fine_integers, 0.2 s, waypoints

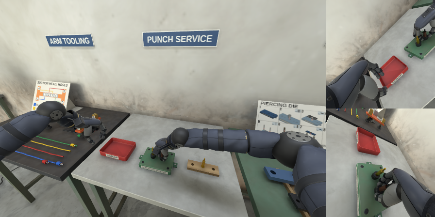R 571 36 46, 0 -1 -100, 77 63 -1, 19, tips 16 30 124, 22 64 125, 4 64 125, -12 59 122, -28 61 110. L 556 340 163, 0 0 -100, -93 38 0, 30, tips 15 -24 124, 24 -70 126, 6 -69 125, -10 -40 66, -21 -39 60. Base. Camera 142 5 547, 89 5 -46, 6 -100 0
57091,3562,4603,13469,28367,-123,1929,1559,3016,12381,2173,6448,12545,378,6441,12533,-1249,5859,12190,-2756,6092,10953,55644,34014,16262,17486,-26061,-4,3033,1474,-2421,12398,2365,-6973,12552,586,-6936,12534,-1043,-4001,6620,-2093,-3918,5954,0,0,0

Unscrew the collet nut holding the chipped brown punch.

57217,3606,4580,12373,28879,-14,508,1560,4106,12102,2039,5819,12353,415,5984,12374,-1249,5852,12192,-2750,6088,10955,55618,34096,16271,17489,-26064,-11,3047,1469,-2385,12435,2360,-6959,12511,583,-6955,12540,-960,-4013,6671,-2079,-3916,6007,-6,0,-9
